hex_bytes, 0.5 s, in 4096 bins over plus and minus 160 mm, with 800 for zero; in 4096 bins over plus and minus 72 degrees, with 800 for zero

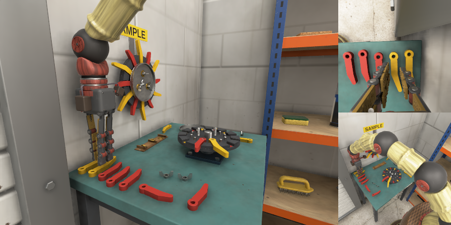R -186 213 458, 0 100 0, -88 0 47, 23. Base. Camera 260, 0 21 98, 100 0 0

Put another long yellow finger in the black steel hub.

80A7F2887800800800D39800800800
